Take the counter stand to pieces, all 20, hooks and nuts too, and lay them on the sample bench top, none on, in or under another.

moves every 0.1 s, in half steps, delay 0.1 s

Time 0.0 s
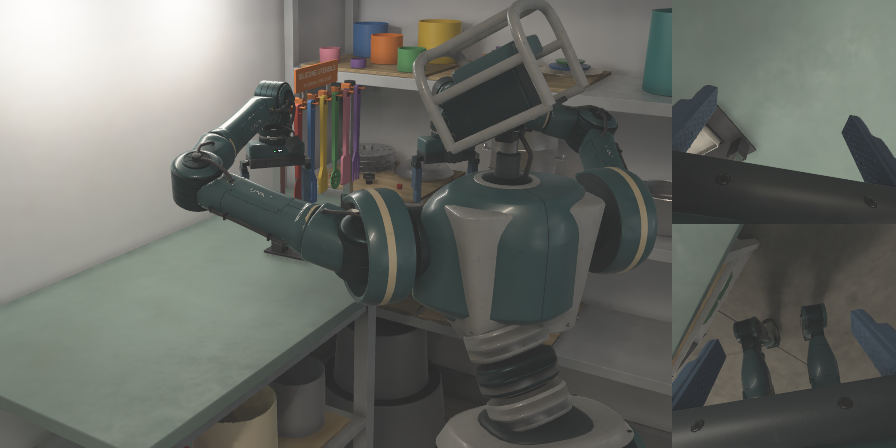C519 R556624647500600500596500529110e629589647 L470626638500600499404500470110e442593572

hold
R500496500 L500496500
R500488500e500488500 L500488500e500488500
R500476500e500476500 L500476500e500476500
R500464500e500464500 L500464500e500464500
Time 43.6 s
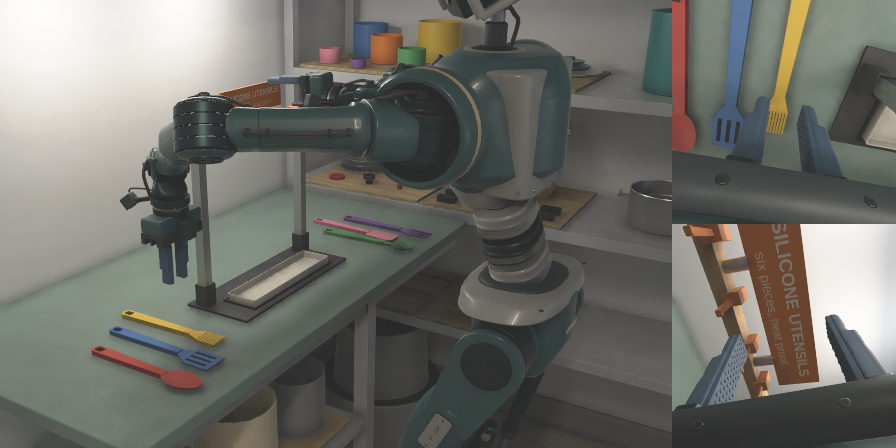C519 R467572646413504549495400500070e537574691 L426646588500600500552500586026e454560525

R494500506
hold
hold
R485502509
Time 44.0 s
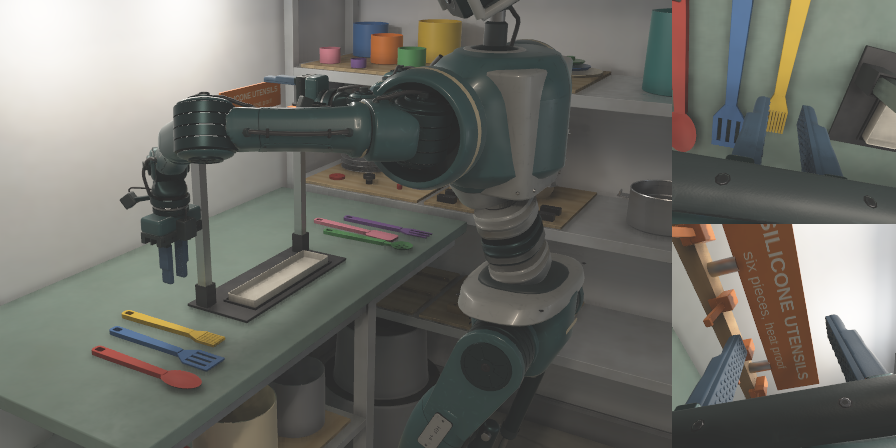C519 R465572648414500551500400500070e537575691 L426646588500600500552500586026e454560525

R471504516
R462504521
R462502521e502492502
R471500516
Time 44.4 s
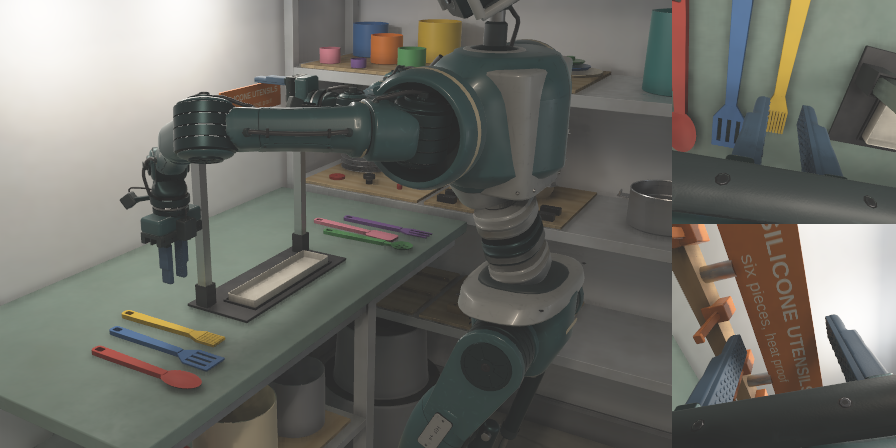C519 R459572651414500551500400500070e537575691 L426646588500600500552500586026e454560525

R483500511500500500460
R492500505500500500460
R496500504500500500460
R500500500500500500460
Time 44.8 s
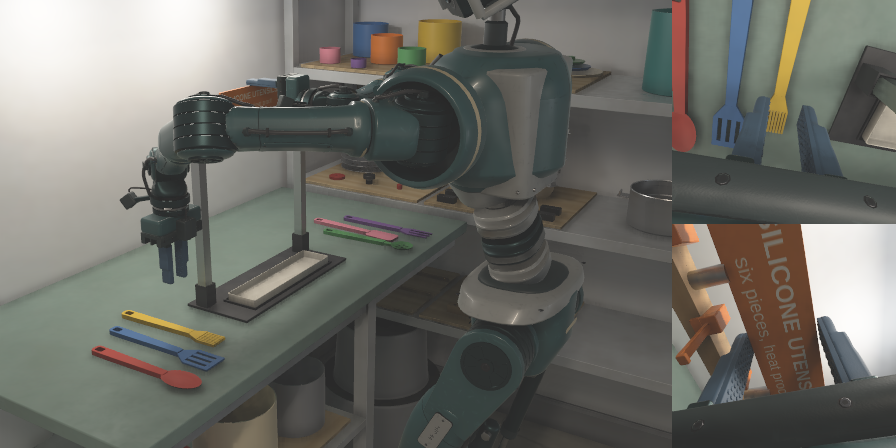C519 R456572653414500551500400500055e538574692 L426646588500600500552500586026e454560525

R500498500500500500490
R500486500500500500490
R500474500500500500490
R500462498
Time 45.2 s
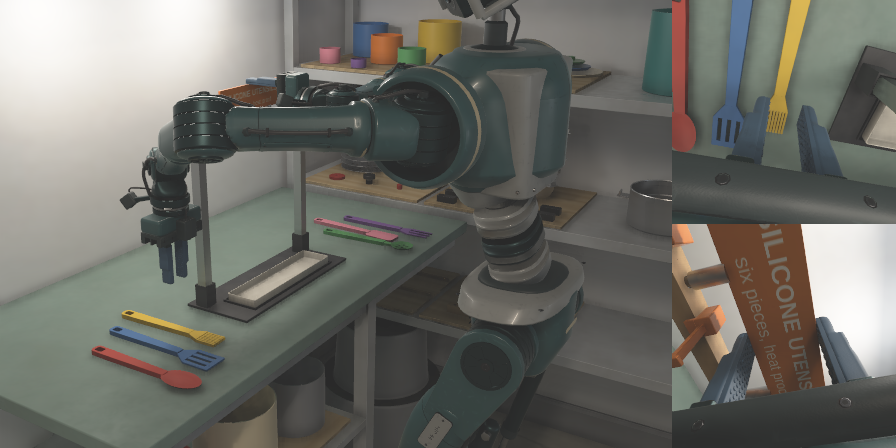C519 R455571653414500551500400500054e537574692 L426646588500600500552500586026e454560525

R500460498
R500472500
hold
hold
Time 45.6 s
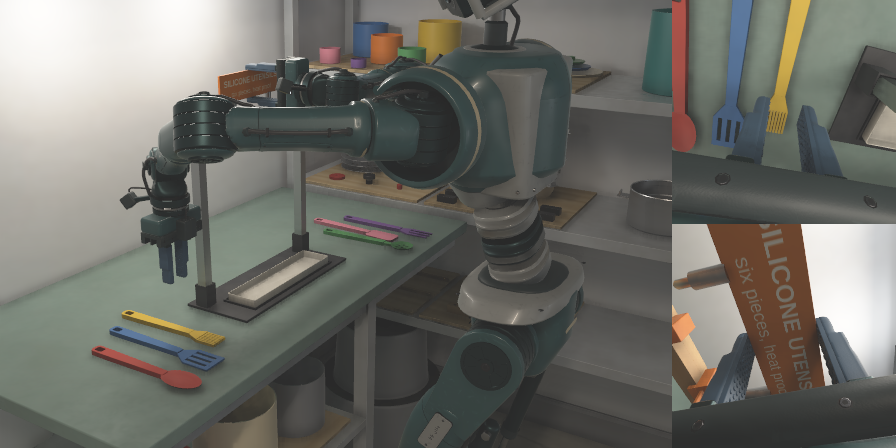C519 R456564653414500551500400500054e537571692 L426646588500600500552500586026e454560525

hold
R517494519493500491500
R537490539483500483500e536488533
R560484561478504476500e553482546
R575484570474506474500e566482553
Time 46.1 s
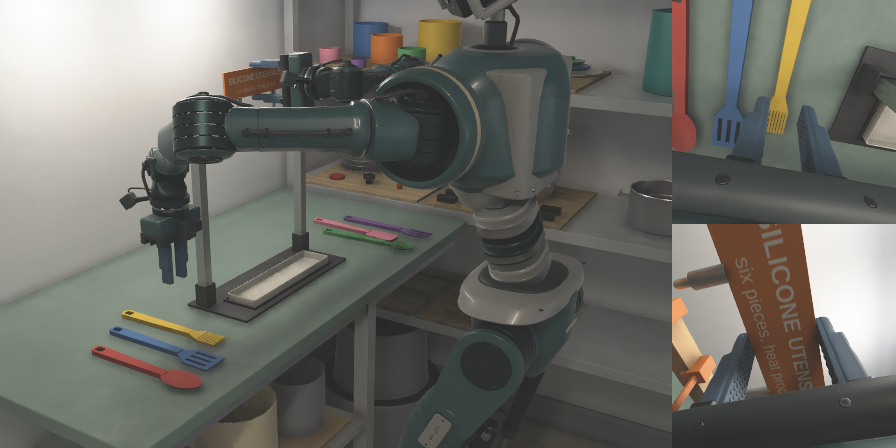C519 R459563657414508551494400505054e541570695 L426646588500600500552500586026e454560525

R587488573472510474500
R595496571472512474500
R597508569472516474500
R599520567474518476500e585488538 Le500500502
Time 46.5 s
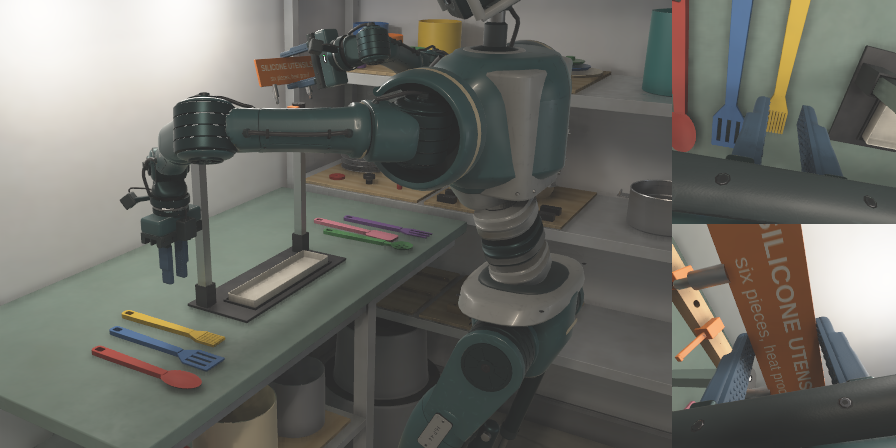C519 R479561673422536552475407528054e559567707 L426646588500600500552500586026e454560525

R599530565474520478500e602468538 Le500502500
R602536564472522478500e610468530
R600544560471524480500e609490524
R596550559471524480500
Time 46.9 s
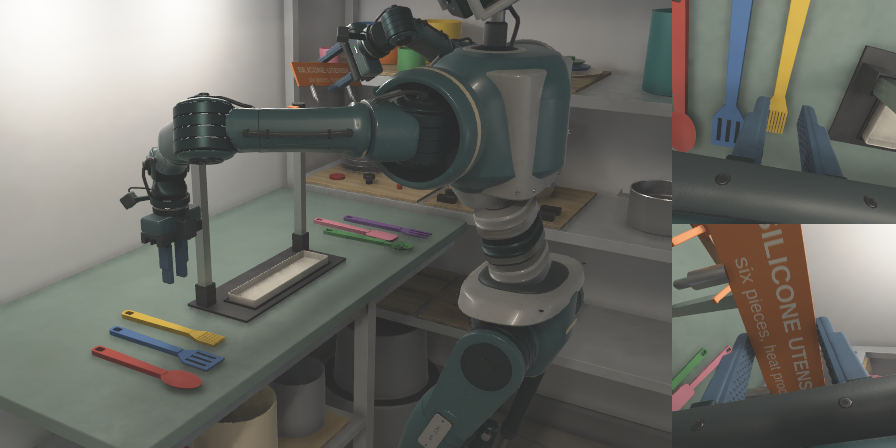C519 R497567685435555552467418546054e575563712 L426646588500600500552500586026e454561525

R592560559473526482500
R584566558473528484500
R572578557475530488500
R558588556477532490500
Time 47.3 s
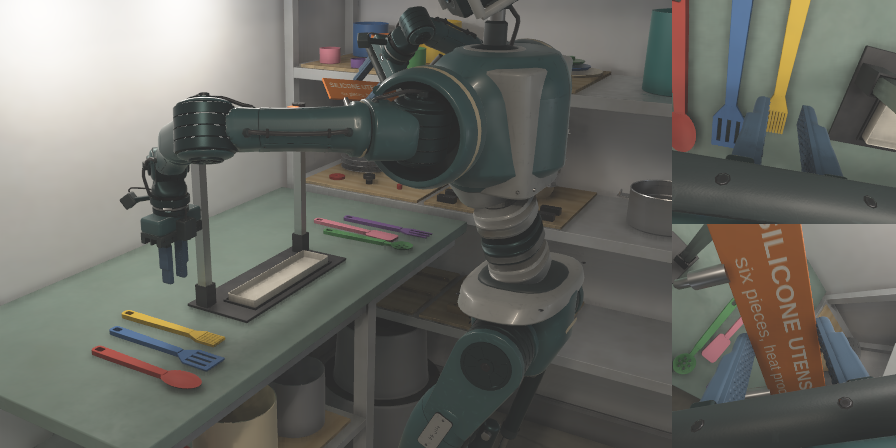C519 R516579697452573550468433567054e597565714 L426646588500600500552500586026e454561525

R546598554480532493500
R538600553480534495500
R532602553480534497500
R528602552480534497500
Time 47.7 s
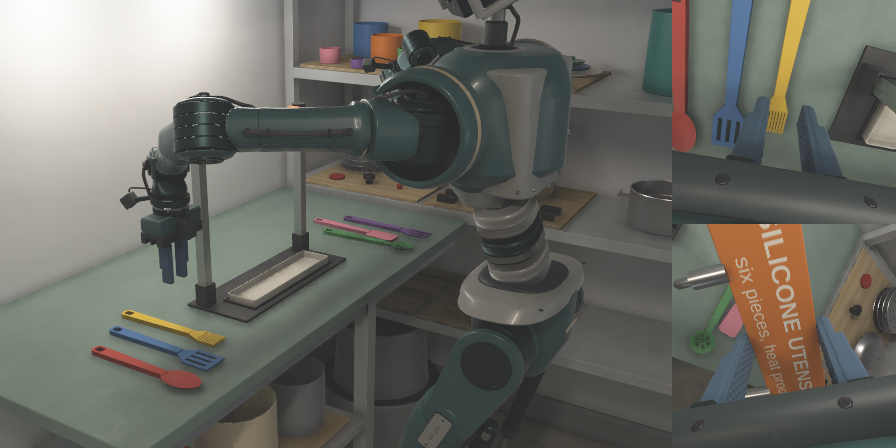C519 R526598708468583546482447583054e611569711 L426646588500600500552500586026e454561525

R526602554480534497500
R524600554480534497500
R526596558478534496500
R530594560478532496500
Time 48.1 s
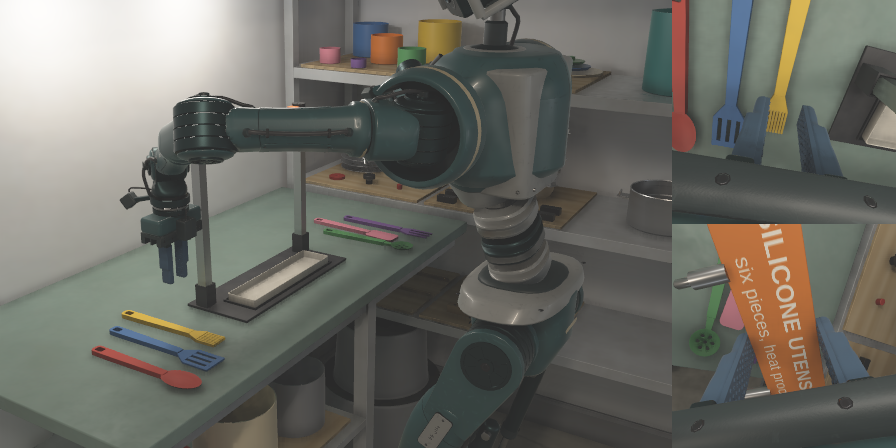C519 R531620720481590540503460592054e616571710 L426646588500600500552500586026e454560525

R534590561476532498500
R536590561476532498500
R537586563474530496500
R537584565474528496500
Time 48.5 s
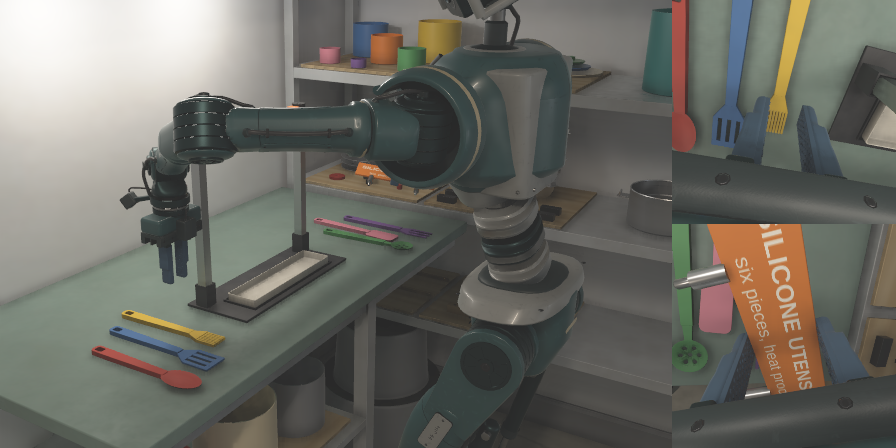C519 R539641734492597525527478594054e616575709 L426646588500600500552500586026e454560525

R537582563474530496500
R538580561474530496500
R532574553476526496500
R525566542482520497500
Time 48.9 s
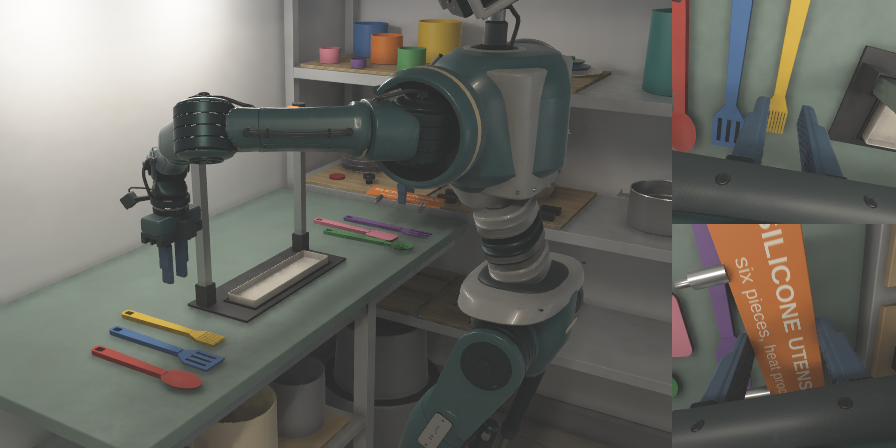C519 R545657746498600509544493590054e611580710 L426646588500600500552500586026e454560525

R514554523490512497500
R505542508
R500528500
R500516500502500498514
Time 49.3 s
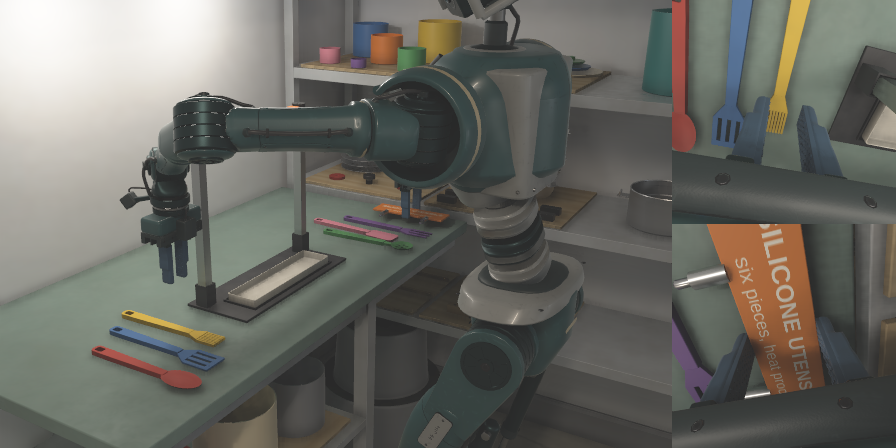C519 R549669752500600499552501585054e605586710 L426646588500600500552500586026e454560525

hold
R500500500500500500500
hold
R500500500
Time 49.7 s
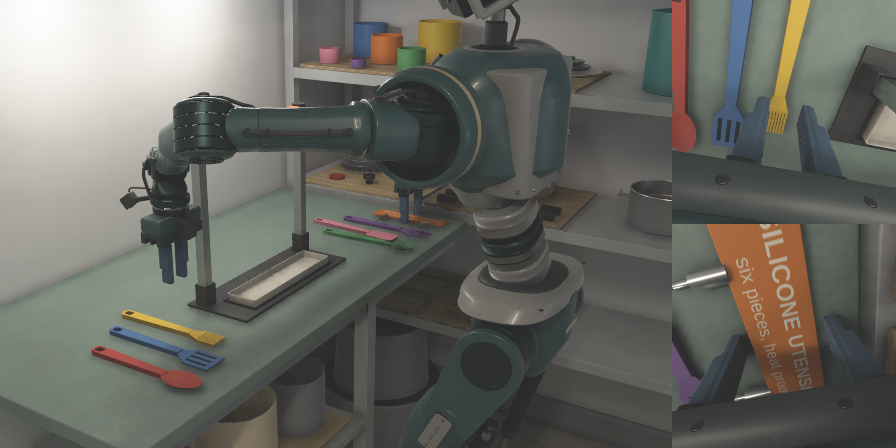C519 R548671752500600500552500585068e604587709 L426646588500600500552500586026e454560525

hold
hold
R500482500 L500488498
R498464498 L500476498502500500500
R491458487 L498462498
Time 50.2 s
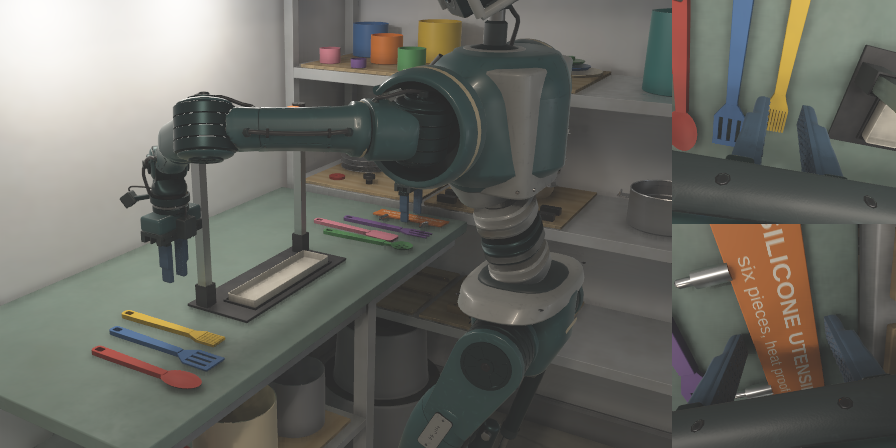C519 R548669752500600500552500585068e605587709 L426644588500600500552500585026e454560524

R482464471498500502500 L498454496504498500500e505478484
R471450454496500502500e514474505 L498446496504498500500e505474480
R466428445496500504460 L498442496504500500500e507478480
R459414437496500504460 L498436496504500500500e510476477
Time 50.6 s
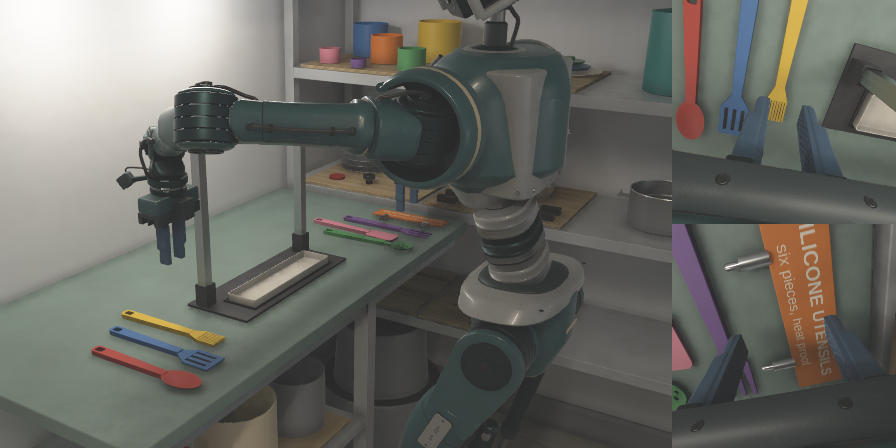C519 R543656743498600498552502585064e608581710 L426633587500600503551497586026e455555520

R459414435496500504462 L500434496504498502500
R457414433494498506500 L500430498504498504500
R457416431494498506500 L502428500504500504500
R455416429494500506500 L502426500504500502500
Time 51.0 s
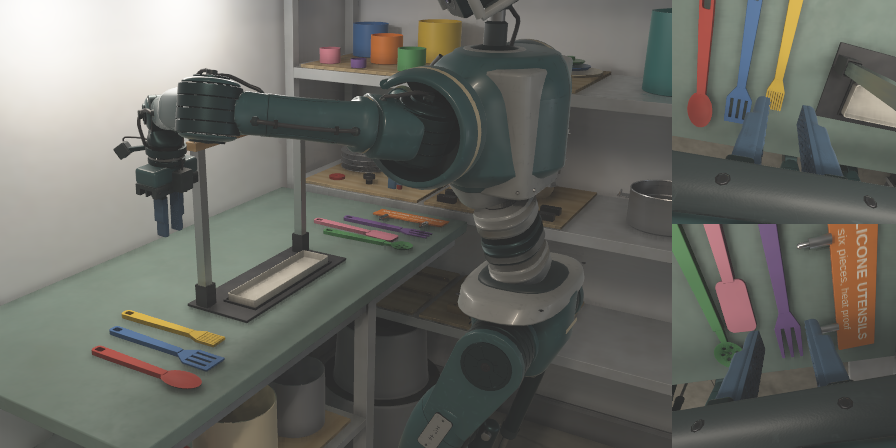C519 R536640731495600495551507586032e610577711 L426620587497600506551496586026e457552516

R455418427496500506500 L504426504504500502500e509472493
R457420427495500508500 L506428506502498504500e508470497
R457420427495500508500 L509428511500498506500e508470501
R457420427495500508500 L511428513500500506500e506472504
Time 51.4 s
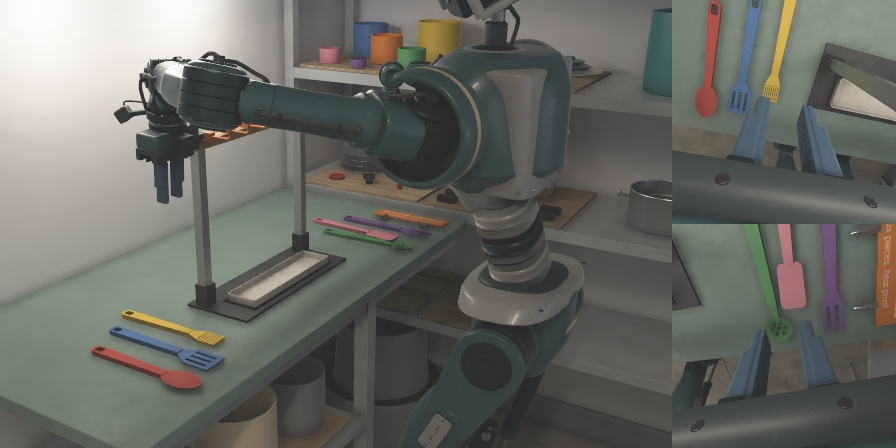C519 R527623716491599493551511585026e608575712 L427605588495600508550496586026e459546514

R455420427497500508500 L511428517502500506500e505472508
R455420427500500506500 L513432517502500504500e505472510
R453422424500500506500 L515436519500500504500e505472514
R453422424500500506500 L514438523500500506500e505470518
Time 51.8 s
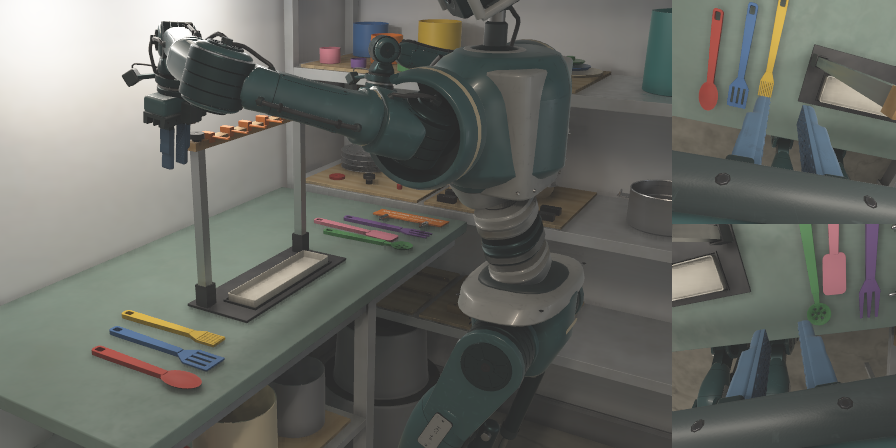C519 R518606700486599492550514585026e600574713 L429590591491599509550497586026e460540515

R453424426502500506500 L516444525
R449426426502500506500e418472498 L520450528500502504500
R445430424504500504500e420454496 L520456530500502504500
R443432424504500504500e417438488 L522466534e501488516
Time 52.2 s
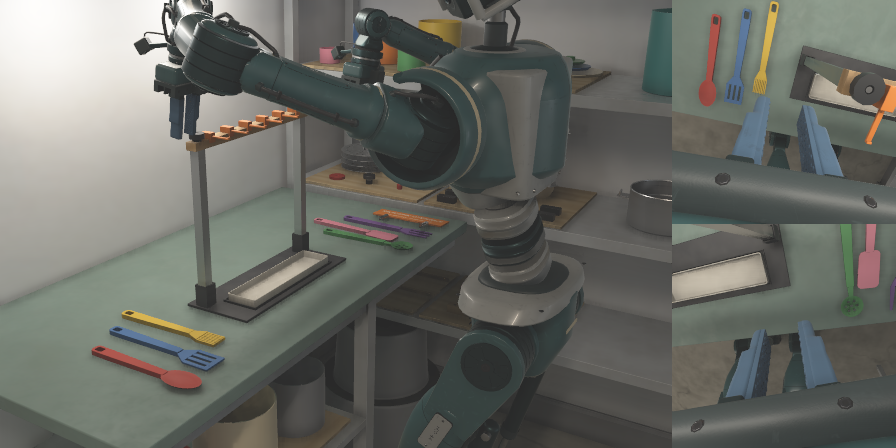C519 R507589682482598493550515585026e580567713 L433578597487599508551500586026e461534521

R439436425506500502500e415430480 L523476538500502502500e502478530
R431444427506502502500e412428469 L527488540500502502500
R425454430508502503500e409436459 L527496542500502502500
R419468436508500501500e409448451 L529506542
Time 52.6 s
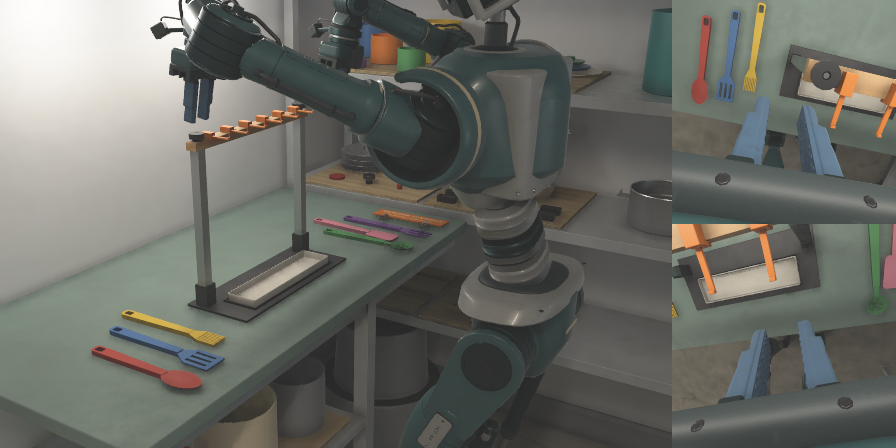C519 R493577667480598498550512586026e561553707 L439575606485599509552500585026e461530527

R416482444510500499500e414448444 L527512542500502500500
R415498454510502497500e420458440 L527516540
R419506462510502497500e424474438 L525516538502502500500
R428514471508500497500e434490443 L522516530
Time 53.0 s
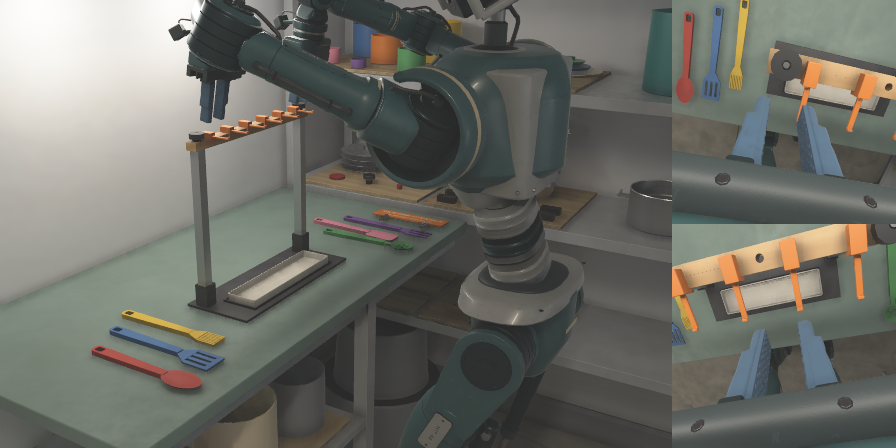C519 R478575658483598505551505586026e548545698 L444577613485599509553501585026e461529533

R441516480506500496500e449496452 L516512523500502500500
R467512490504500498500 L509508515
R488504497 L504502506
hold
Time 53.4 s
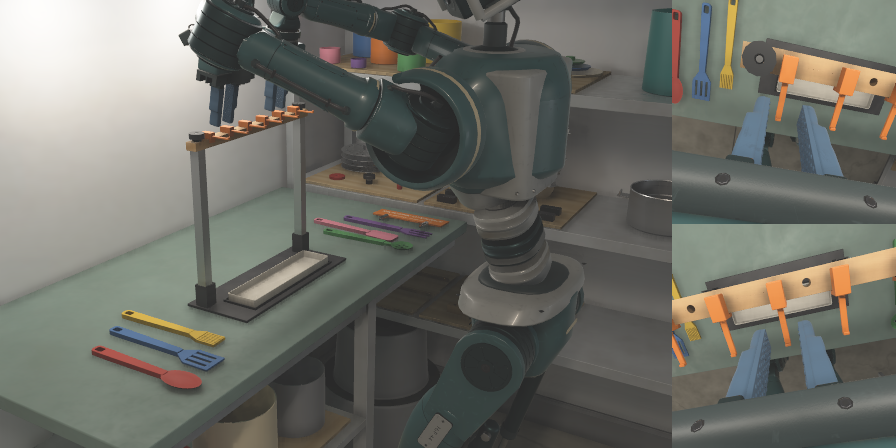C519 R468578654485599509552500586026e537544688 L446579617485599509554500584026e461529537

hold
R498514502 L498512500
R498524502 L494524502500498500500
R498532502 L494534502
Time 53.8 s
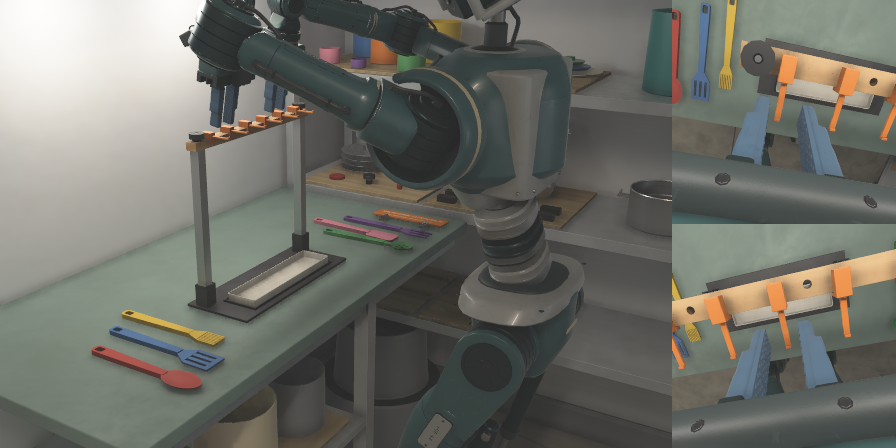C519 R468579654485598509552500586026e537544688 L446581617485599509554500584026e460529537

R498530502500502500500 L494534504500496500500
R498524502 L496526502
R498514502500500500474 L498516502500500500474
R500506502500500500500 L498506500
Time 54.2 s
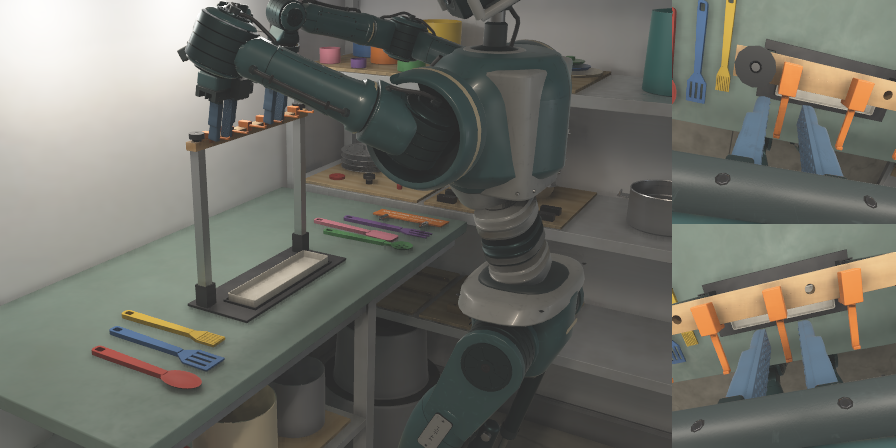C519 R467585654485598509552500585026e537548689 L445587618485599508552500586025e459532538

R500504500 L498504500
hold
L500500502
L500494502
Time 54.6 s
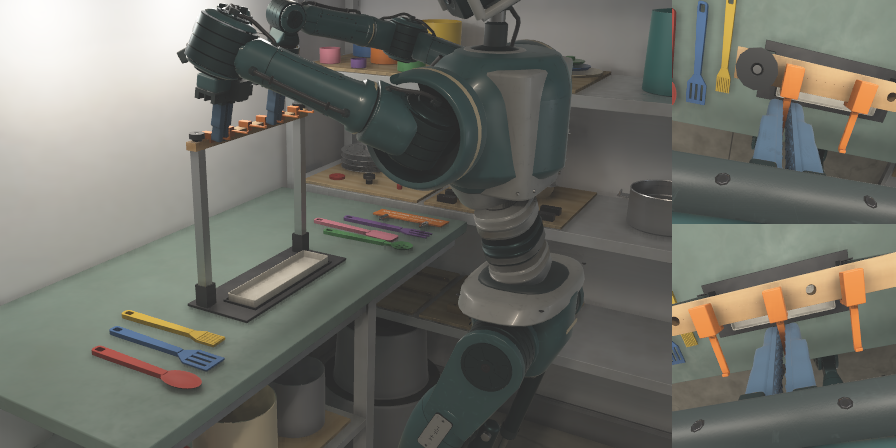C519 R467585654485598509552500585005e537548690 L445587617485599509552500585005e459533538

R500504500 L502488502
L502478502502500500500
L502468500
L500476500
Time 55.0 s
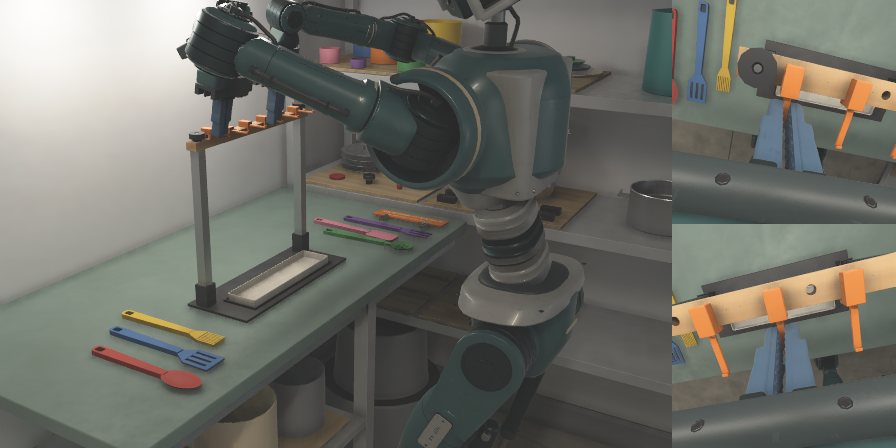C519 R467585654485598509552500585005e537548690 L445585618485598509552500586005e459532538

L498484502
L489492515e503490516
L482498529
L475508536
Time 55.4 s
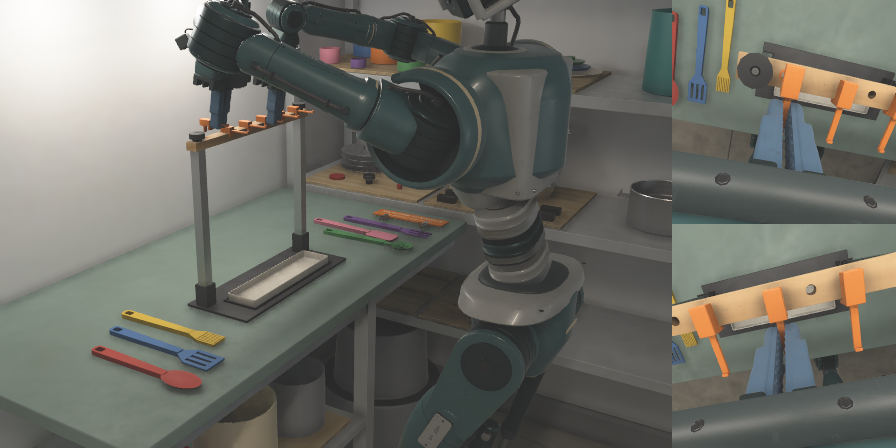C519 R467585654485598509552500585005e537548690 L444581619485598509552500585005e460530539

L475516534
L482522523
L491526511
L496524502
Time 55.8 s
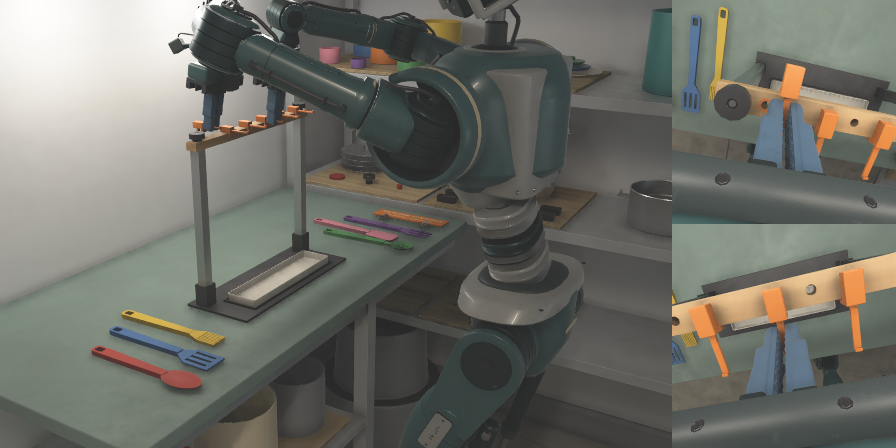C519 R467585654485598509552500585005e537548690 L440585625485599509552500585005e459532546

L498516500
R500496502 L500508500
R498488502
R498476502
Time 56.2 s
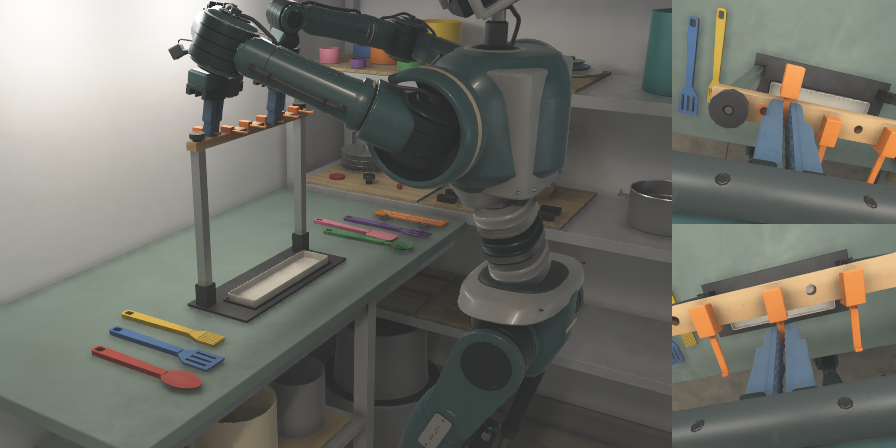C519 R467585654485599509552500585005e537548690 L440587625485598509552500585005e459533546

R500466500 L500504498
R500472498 L500494498
R498478500 L500480500
R500482500 L500462500
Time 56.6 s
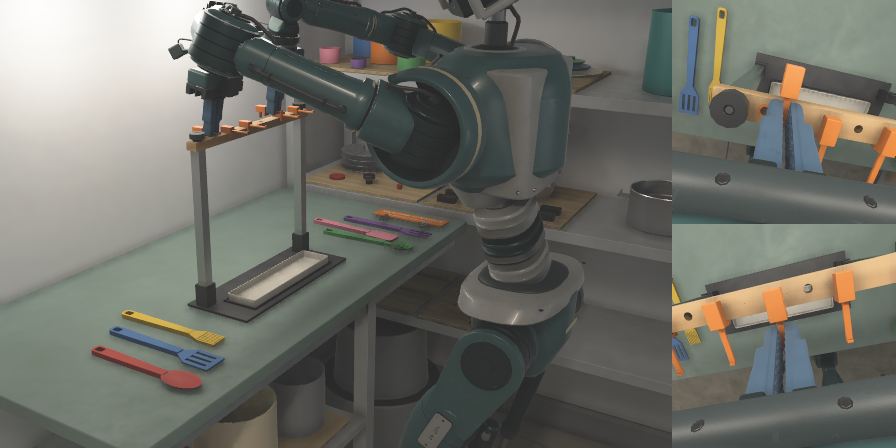C519 R467579654485598509552500585005e537546689 L440586625485598509552500585005e459533546

R500486500 L502456500e512478505
L500468500
L500488500
hold
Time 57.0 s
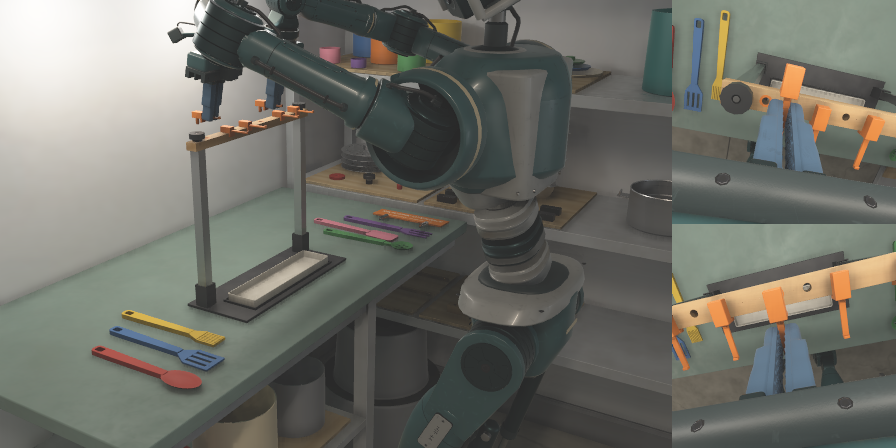C519 R467577654485598509552500585005e537544688 L440579625485598509552500585005e460530546

hold
R523494490502500502500 L521492486502498502500
R548488477502500504500 L544484469506498504500
R571486465502500506500e530484524 L568478453508498507500
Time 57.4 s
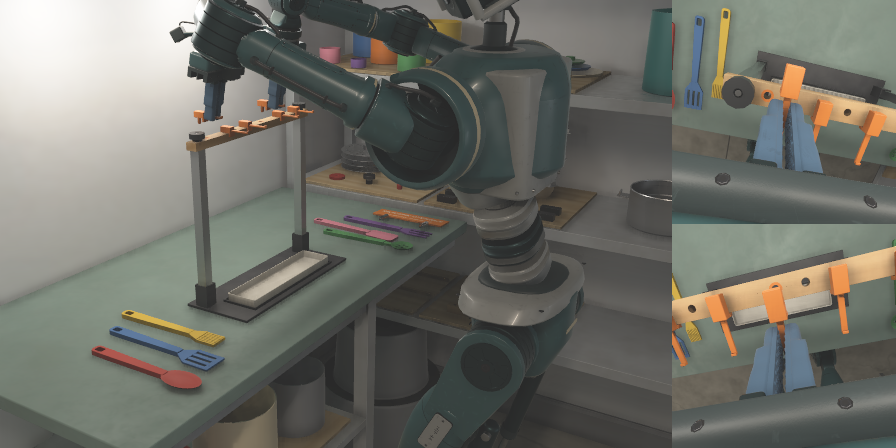C519 R470577653484598510552500585005e537544689 L442578624484598510551500586005e460529545

R579492458502500504500 L582482442508498507500
R577512456504500504500 L587500438506500506500e513486431
R569532457504500504500 L583522440504500504500e513494437
R557554462504500504500 L568548447502500502500e506508450
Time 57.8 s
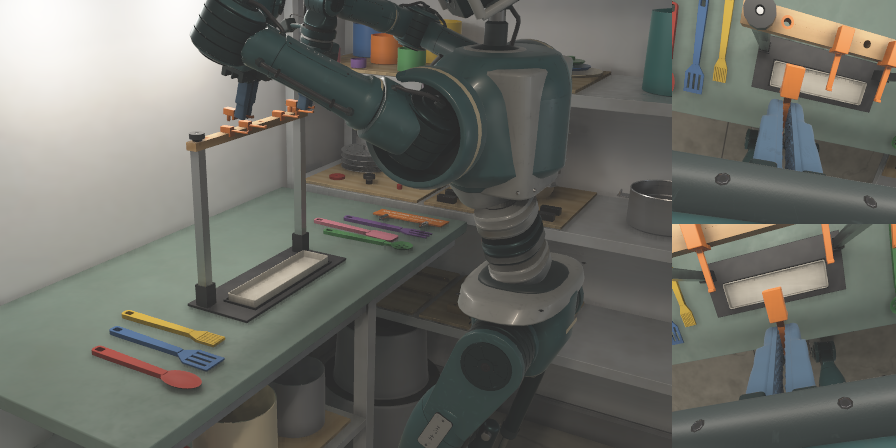C519 R486577644480597512552500585005e543542693 L459576612478596515551498586005e462526530

R544572469504500504500 L553572456502502502500e497522462
R534590474504500504500 L537594467500502504500e490528479
R526600478504500504500 L524608474500502504500e485534491
R519608481504500504500 L514614477e482540499
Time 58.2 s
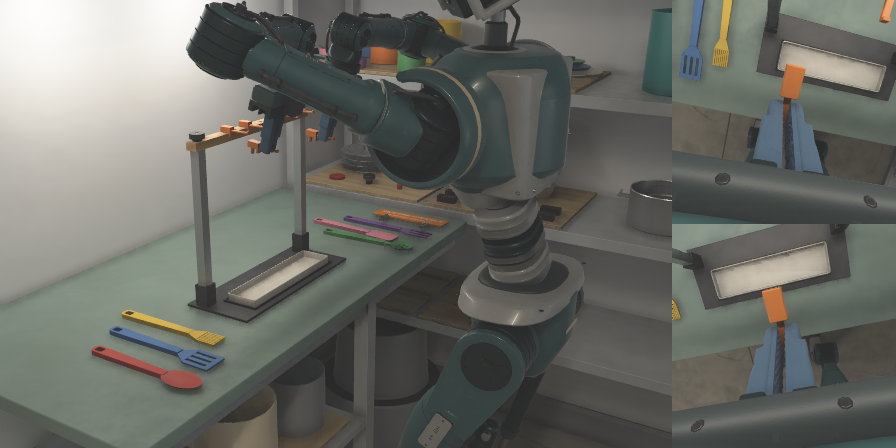C519 R494593638476596515552499585005e544547696 L469592603476596516552498586005e462530522

R515612483 L510614479500500502500
R513614487502498502500 L505614480500500504500
R509614491504498504500 L503614480
R507614492 L503614480500502504500
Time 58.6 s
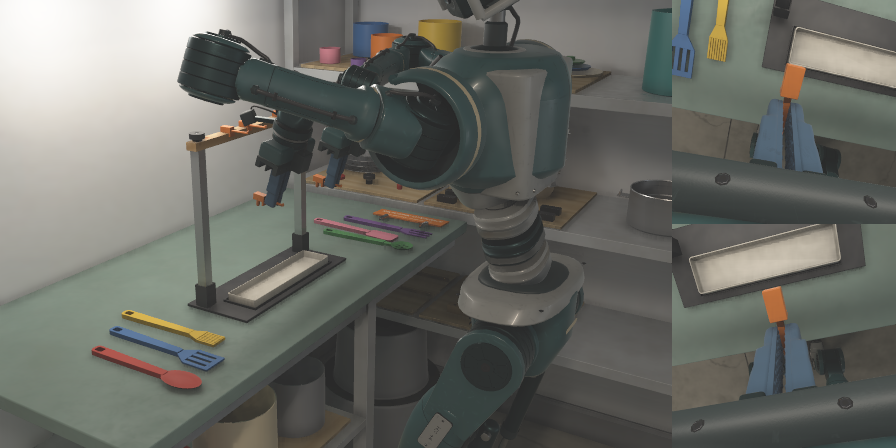C519 R497619635474595518552499585005e540562695 L471619598474595516552500585005e457542524

R506614494502500504500e493560491 L504612478e483558515
R506614496502502504500e495560490 L504612478502500504500
R506610496502502506500e497560488 L501612480504500504500e490588501
R506606496 L501612482504502504500e493606489
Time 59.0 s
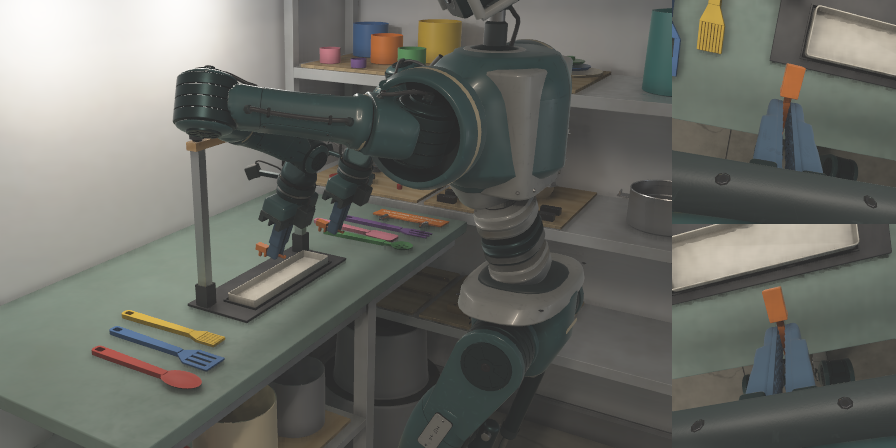C519 R499643635471594519553499585005e539575693 L472642594471594517553501585005e454556526

R504598496500500504500e498536494 L499610482504502504500e501604484
R504588498502500504500e505552488 L499600486504500504500e505586490
R502576498502500504500e509554489 L501588490504500504500e509576489
R504564498e509546491 L500570494e509560493
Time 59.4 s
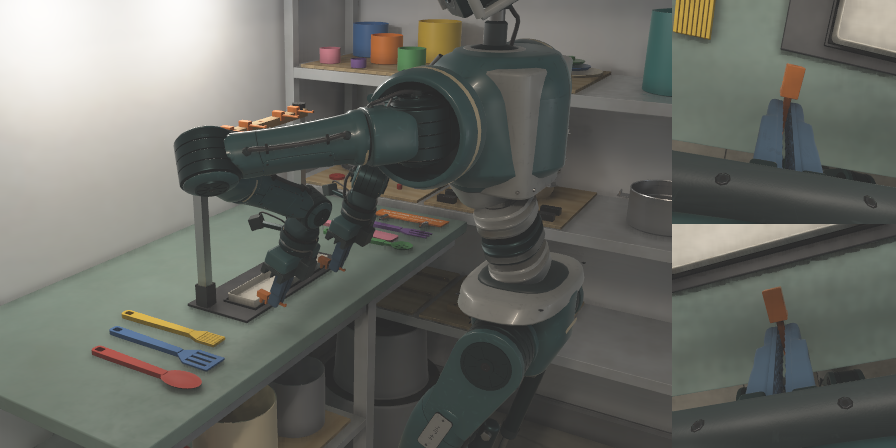C519 R499660634469593520553499585005e539582691 L472662591469593519553500585005e454572525

R500544500e503524492 L498548498
R500530500 L500528500
R500516500500500500517 L500516500500500500517
R500506500
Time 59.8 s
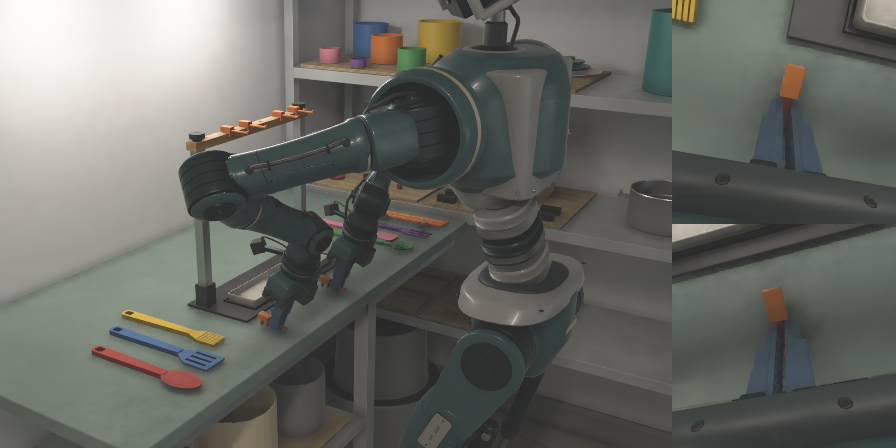C519 R499669634468593520553500585005e540590689 L472671590468593520553500585005e455581525

L500502500
hold
hold
hold
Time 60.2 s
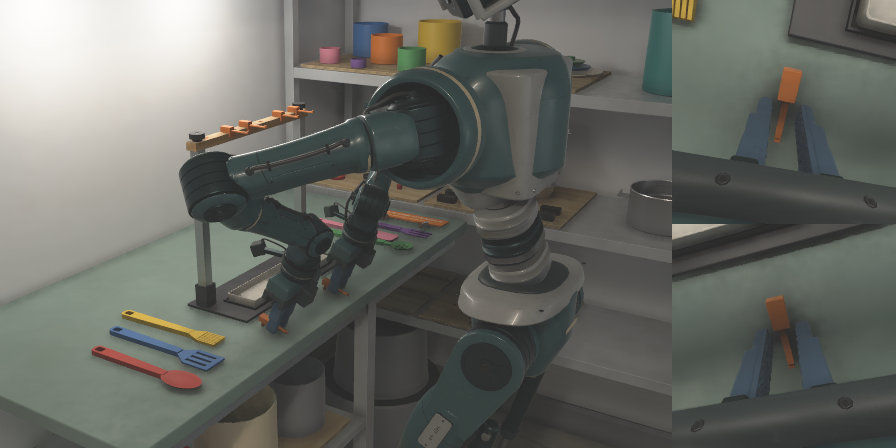C519 R499669634468593520553500585022e540590688 L472672590468593520553500585022e455581525

hold
hold
hold
hold
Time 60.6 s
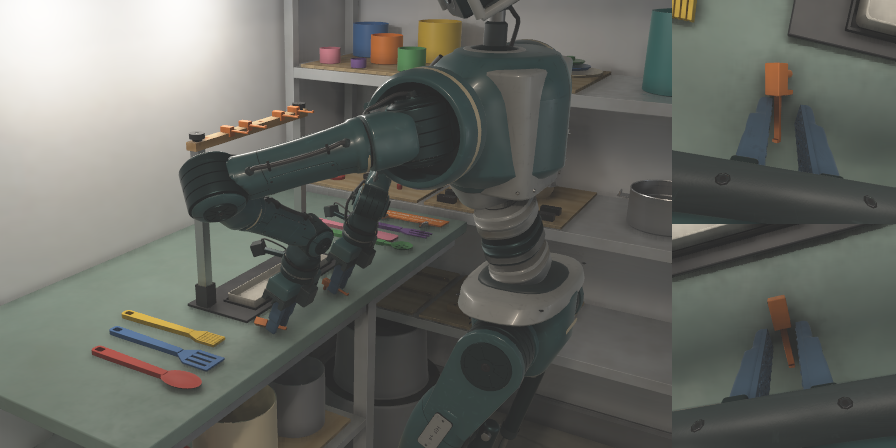C519 R499669634469593520553500585022e540590688 L472671590468593520553500585022e455581525

hold
hold
L500498500
R500490500 L500488500
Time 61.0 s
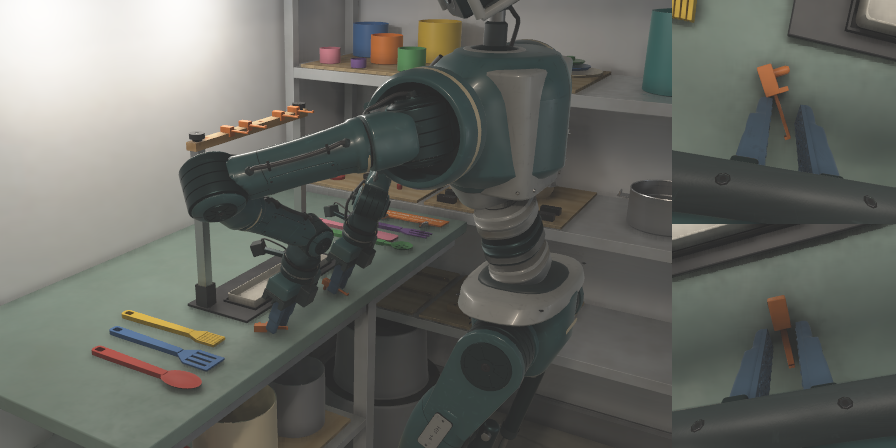C519 R499669634468593520553500585022e540590688 L472671590468593520553500585022e455581525

R500476500 L500476500
R500456500 L500458500
R500448502 L500444500
R497454510 L500428506
